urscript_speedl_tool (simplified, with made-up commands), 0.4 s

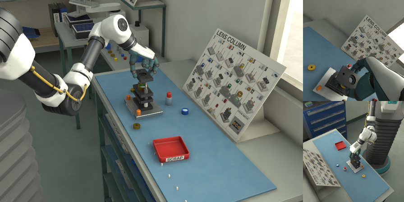R -26 561 1156, 0 100 0, 93 0 37, 45, tips 15 16 124, 23 76 126, 7 76 125, -10 42 56, -22 41 51. Base. Camera 1593, 1 51 86, 100 -1 0

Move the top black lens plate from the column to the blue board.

speedl(in_tool([-0.114, 0.002, -0.040, 0.00, 0.00, 0.00]), a=5)
rq_move(175)
set_thumb([0.000, 0.000, 0.000])
set_index([0.000, 0.000, 0.000])
set_middle([0.000, 0.000, 0.000])
set_ring([0.000, 0.000, 0.000])
set_little([0.000, 0.000, 0.000])
set_base([0.000, 0.000, 0.000])
